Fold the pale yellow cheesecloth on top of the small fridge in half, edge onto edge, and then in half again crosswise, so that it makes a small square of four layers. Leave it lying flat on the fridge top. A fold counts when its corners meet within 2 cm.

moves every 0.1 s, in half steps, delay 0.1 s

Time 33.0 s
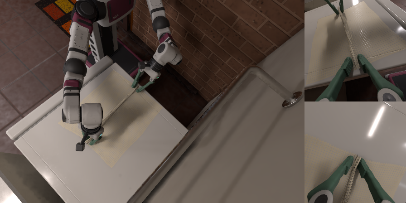C570 R463701277482595473417500555011e448670341 L509699336446565446430500571012e539687420

L502508496
hold
hold
R498510498
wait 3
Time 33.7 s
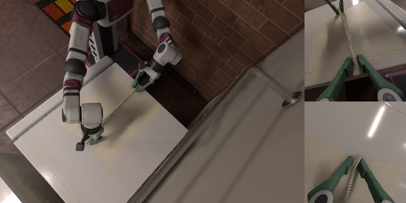C570 R463701277482595473417500555011e447670341 L509699336446565446430500571011e539687420

L502510496
hold
L502508496
R500510496
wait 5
L502510496
hold
L502508496
hold
hold
hold
L502510496
hold
L502508496
hold
hold
hold
hold
L502510496
hold
L502508496
hold
hold
hold
L502510496
hold
L502508496
hold
hold
hold
hold
L502510496
hold
R500510496500500500497 L502508496500498500497
hold
hold
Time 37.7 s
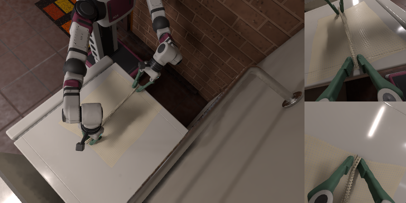C570 R463701277483595473417500555011e447670341 L509699336446564446429500571011e539687420

hold
R500510498
hold
L502510496
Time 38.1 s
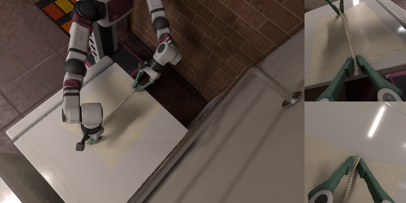C570 R463701277483595473417500555006e447671341 L509699336446564446429500571006e539688420

hold
hold
R500510496 L502508496
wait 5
L502510498
hold
L502508496
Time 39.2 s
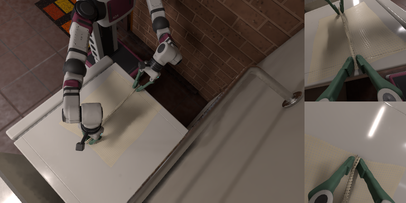C570 R463701277483595473417500555005e447671341 L509699336446564445429501571005e539688420

hold
hold
L502510496
hold
L502508496
hold
hold
hold
L502510496
hold
L502508496
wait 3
